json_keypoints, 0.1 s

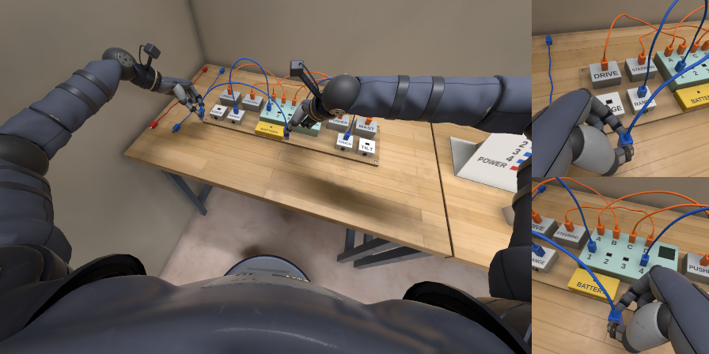R 542 -28 885, -6 52 -85, 94 -26 -22, 3, tips 15 34 124, 16 60 125, 7 45 63, -10 42 56, -22 42 51. L 616 272 872, -29 -54 -79, -95 23 19, 4, tips 15 -33 124, 16 -59 125, 6 -45 63, -10 -43 56, -22 -42 51. Base. Camera 117 6 1297, 51 4 -86, 8 -100 0
{"right": {"points": [549.0, -90.9, 986.9, 531.1, -25.2, 887.4, 553.1, -31.3, 882.2], "thumb": [14.9, 33.7, 123.6], "index": [15.7, 59.5, 124.8], "middle": [6.8, 44.6, 63.0], "ring": [-10.3, 42.2, 56.2], "little": [-21.9, 41.8, 51.0]}, "left": {"points": [650.8, 336.9, 966.6, 604.5, 274.3, 874.6, 627.0, 268.8, 870.0], "thumb": [15.3, -33.0, 123.8], "index": [15.8, -58.5, 124.7], "middle": [6.4, -44.8, 62.8], "ring": [-10.5, -42.9, 55.8], "little": [-22.0, -41.5, 50.8]}, "base": [0.0, 0.0, 0.000]}

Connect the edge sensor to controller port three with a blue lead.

{"right": {"points": [586.5, -95.7, 976.5, 575.2, -19.9, 883.7, 594.2, -24.7, 879.6], "thumb": [17.0, 49.2, 118.6], "index": [18.0, 45.7, 119.9], "middle": [6.8, 44.6, 62.9], "ring": [-10.5, 42.4, 55.9], "little": [-21.3, 41.0, 51.4]}, "left": {"points": [674.0, 347.6, 952.2, 628.3, 273.1, 869.4, 647.3, 268.5, 865.4], "thumb": [17.3, -49.0, 118.7], "index": [18.1, -43.9, 119.0], "middle": [6.3, -44.8, 62.7], "ring": [-10.7, -43.2, 55.7], "little": [-21.6, -41.5, 50.7]}}
